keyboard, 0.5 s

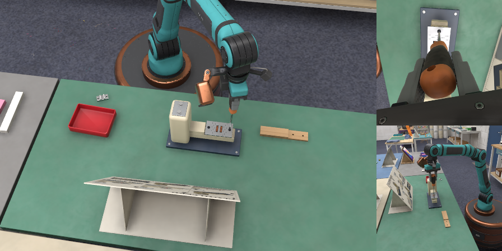R 121 1050 785, 0 100 0, 13 0 -99, 33. Camera 1295, -2 83 55, 100 2 0

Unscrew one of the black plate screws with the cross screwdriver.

> f4 w1 q38 x9
